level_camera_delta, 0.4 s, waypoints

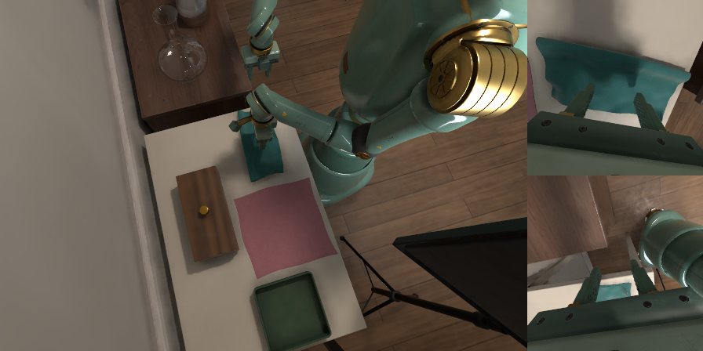R -13 837 605, -6 100 -3, 96 7 28, 50. L -8 867 389, -5 100 -2, -19 1 98, 67. Base. Camera 1738, 0 96 28, 100 0 0

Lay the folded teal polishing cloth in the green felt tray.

R501500500500500500500 L501537499501499495500 B500500500
